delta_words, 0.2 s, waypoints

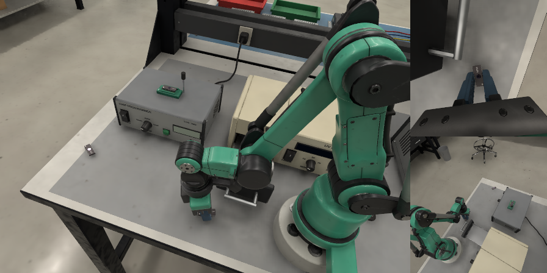R 35 482 255, 21 98 1, 6 0 -100, 15. Camera 504, 5 72 70, 100 -7 0

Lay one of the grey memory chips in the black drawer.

R up 25 cw 5 close 4
